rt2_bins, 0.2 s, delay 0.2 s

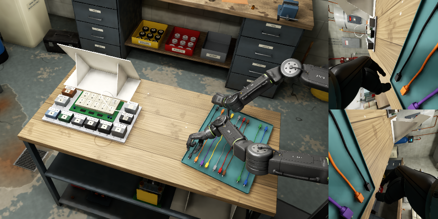R 651 -182 56, 0 -63 -78, 100 1 0, 11, tips 13 23 104, 13 56 105, 6 37 63, -8 33 56, -18 33 50. L 649 173 53, -2 63 -78, -100 -2 0, 11, tips 12 -22 104, 13 -56 105, 5 -36 63, -8 -34 56, -18 -33 50. Base. Camera 431 956 1214, 29 -60 -74, -88 -48 5

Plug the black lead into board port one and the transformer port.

0 128 128 127 127 128 129 220 128 128 128 128 128 128 128 128 128 128 128 128 128 128 128 128 128 127 129 128 128 221 128 128 128 128 128 128 128 128 128 128 128 128 128 128 128 128 128 128
